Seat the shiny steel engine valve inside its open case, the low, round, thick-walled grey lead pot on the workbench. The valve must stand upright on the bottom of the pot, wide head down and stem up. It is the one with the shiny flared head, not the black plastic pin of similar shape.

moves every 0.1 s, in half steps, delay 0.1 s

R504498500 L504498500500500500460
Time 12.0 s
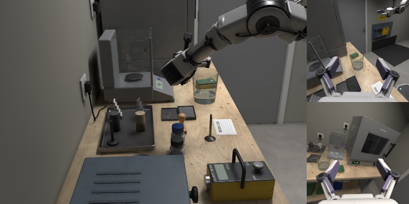C525 R646549629404507528524465591096e747489586 L537584529540507591590514459096e571533448

L504500496498498500460
L506504494496494498460
L506508488492486496472
L508512484488480494500
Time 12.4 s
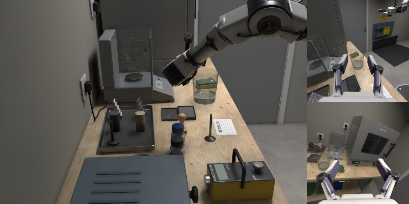C525 R646549629404507528524465591096e747489586 L537585529537508592592512462056e571533447

L510518480484476492500
L513522478480474492500
L513524478478472489500
L515524478478470489500
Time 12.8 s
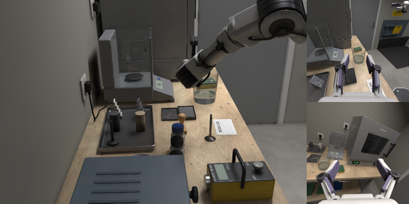C525 R646548629404507528523465591096e747489586 L539590525521517596598502478048e574531434

L515524478480470490500
L515524478480470492500
L513524478478470489500
L513524478478472489500
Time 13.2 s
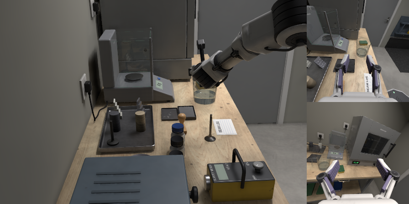C525 R646548629404507528523465591096e747489586 L541595521502530595600493500048e578532419

L515524476478472489500
L515524476478472489500
L515524476478470489500
L512518480482476492500
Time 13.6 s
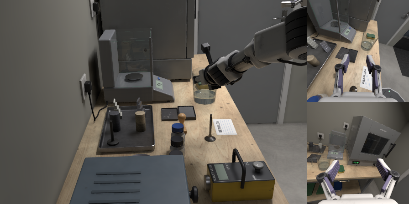C525 R646548629404507528523465591096e747489586 L543601516486545588597487522048e581537407

R504500500e494500502 L508508488490486496500e504502494
hold
L502498498500498500500
hold
